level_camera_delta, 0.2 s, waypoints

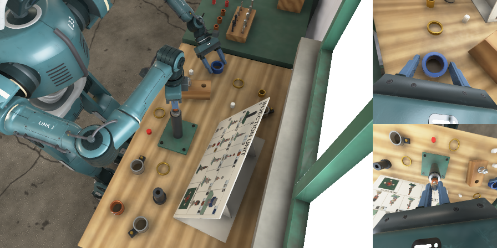R -56 798 560, 0 100 1, -4 -1 100, 16. L 117 1011 907, 47 67 -58, -78 1 -62, 73. Base. Camera 1032, -2 86 51, 100 2 0

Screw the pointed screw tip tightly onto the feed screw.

R498506500499501499484 L501499500500500500500 B499500500
